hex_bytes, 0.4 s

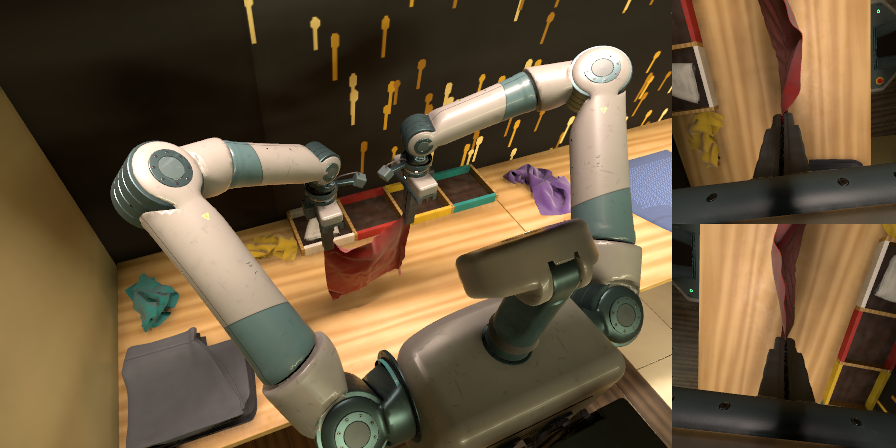R 179 777 742, 3 100 2, -39 -1 92, 2. L -26 789 667, 5 100 3, 35 1 -94, 2. Base. Camera 1097, -1 73 68, 100 1 0

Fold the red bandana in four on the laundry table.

7F97F282380082384DFF77FE80E7EF7F47B380EFFF800800800
